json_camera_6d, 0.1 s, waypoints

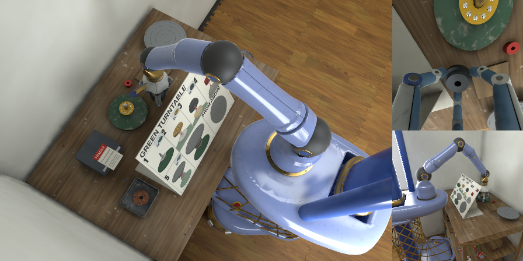R -143 -137 1269, -4 31 95, -15 -94 30, 50, tips 0 -32 146, 29 17 146, -29 17 146. Base. Camera 1231, 4 -31 -95
{"arm": {"position": [-0.143, -0.137, 1.269], "rotation": [-0.988, 0.129, -0.083, -0.149, -0.941, 0.303], "gripper": 0.050, "thumb": [0.000, -0.032, 0.146], "index": [0.029, 0.017, 0.146], "middle": [-0.029, 0.017, 0.146]}, "base": [0.000, 0.000, 0.000]}

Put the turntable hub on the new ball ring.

{"arm": {"position": [-0.169, -0.136, 1.237], "rotation": [-0.989, 0.124, -0.079, -0.142, -0.943, 0.301], "gripper": 0.036, "thumb": [0.000, -0.017, 0.141], "index": [0.010, 0.006, 0.139], "middle": [-0.011, 0.004, 0.138]}, "base": [0.000, 0.000, 0.000]}
